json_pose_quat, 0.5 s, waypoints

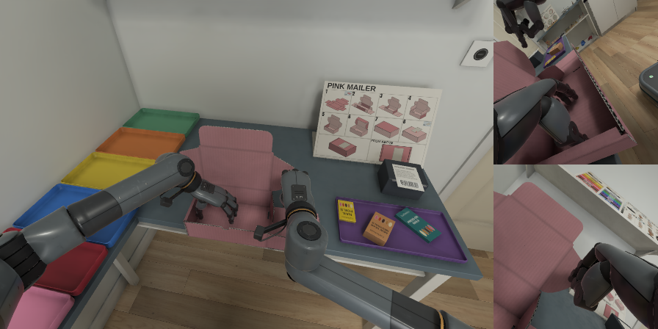R 587 -28 938, 70 6 -71, 71 6 71, 0, tips 24 44 81, 23 47 124, 6 44 75, -13 40 67. L 555 173 798, 1 -1 -100, -9 100 -1, 80, tips 17 3 123, 28 -95 125, 6 -93 124, -17 -95 121. Base. Head 9 41. Camera 129 12 1402, 75 11 -66, 15 -99 0
{"right": {"position": [0.587, -0.028, 0.938], "rotation": [0.259, 0.627, 0.680, 0.281], "gripper": 0.000, "thumb": [0.024, 0.044, 0.081], "index": [0.023, 0.047, 0.124], "middle": [0.006, 0.044, 0.075], "ring": [-0.013, 0.040, 0.067]}, "left": {"position": [0.555, 0.173, 0.798], "rotation": [0.007, -0.047, 0.999, -0.005], "gripper": 0.080, "thumb": [0.017, 0.003, 0.123], "index": [0.028, -0.095, 0.125], "middle": [0.006, -0.093, 0.124], "ring": [-0.017, -0.095, 0.121]}, "base": [0.000, 0.000, 0.000], "head": [0.150, 0.720]}

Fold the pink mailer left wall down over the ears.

{"right": {"position": [0.592, -0.027, 0.936], "rotation": [0.258, 0.627, 0.680, 0.279], "thumb": [0.023, 0.045, 0.081], "index": [0.023, 0.048, 0.124]}, "left": {"position": [0.554, 0.174, 0.785], "rotation": [0.000, -0.049, 0.999, 0.001], "thumb": [0.017, -0.001, 0.124], "middle": [0.006, -0.098, 0.126]}, "base": [0.000, 0.000, -0.001], "head": [0.151, 0.720]}
